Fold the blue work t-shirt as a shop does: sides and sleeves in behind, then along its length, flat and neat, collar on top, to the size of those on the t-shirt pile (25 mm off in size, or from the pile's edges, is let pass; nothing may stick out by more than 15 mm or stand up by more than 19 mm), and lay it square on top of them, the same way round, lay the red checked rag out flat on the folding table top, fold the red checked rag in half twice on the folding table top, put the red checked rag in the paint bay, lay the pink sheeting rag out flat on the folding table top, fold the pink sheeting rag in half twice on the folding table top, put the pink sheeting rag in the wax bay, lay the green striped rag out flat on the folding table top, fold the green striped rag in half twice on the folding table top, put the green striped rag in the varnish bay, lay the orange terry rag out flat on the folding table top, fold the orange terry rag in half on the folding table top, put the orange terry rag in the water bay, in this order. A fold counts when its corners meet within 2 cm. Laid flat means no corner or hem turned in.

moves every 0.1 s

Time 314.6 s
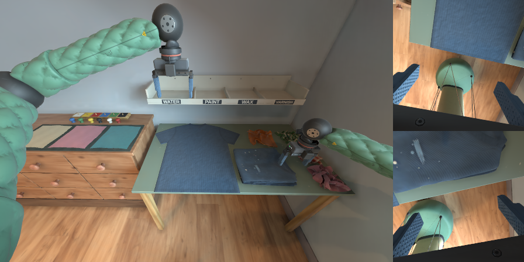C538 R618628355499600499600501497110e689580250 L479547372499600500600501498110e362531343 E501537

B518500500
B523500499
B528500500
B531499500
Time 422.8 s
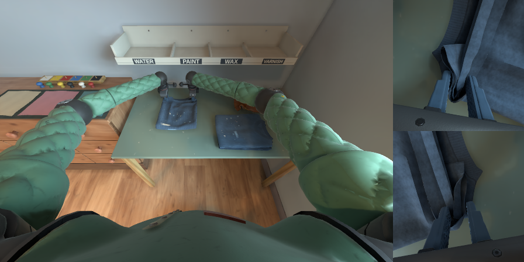C553 R493666465501597525502475597025e580587360 L441668465500597525499525403024e375590344 E500552

R501495510508500500503 L500496511508500500504
R501487505512500500500 L500487506512500500500
R500478501515500500500 L500478501515500500500
R501474492512500500500 L501474491512500500500
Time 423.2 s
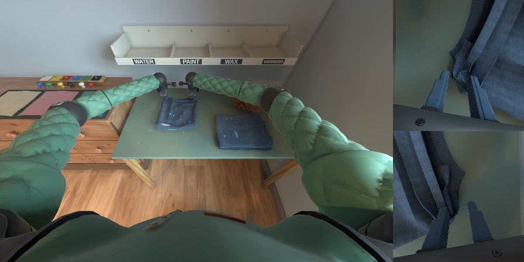C553 R493661467501591542502458591028e585586360 L441662467500591542500542409028e371589341 E500552

R501474482508500500504 L502473481508500500503
R501476470505500500500 L501475469505500500500
R500478459504500500500e522496496 L501477458503500500503e475495483
R500483454500500500500e519496496 L500483454500500500500e478494485
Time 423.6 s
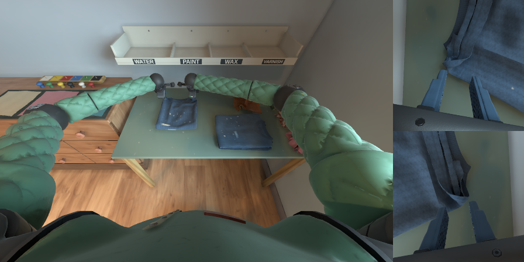C553 R493651453501587549502451587032e598582358 L441652453500587549500549413034e358586333 E500552

R500487454495500500505e513499496 L499488455496500500500
R501491452491500500500e511501496 L497492453492500500500
R503493450489500500500e511501496 L496493451489500500505
R505494449488500500500e512503495 L496495450488500500500
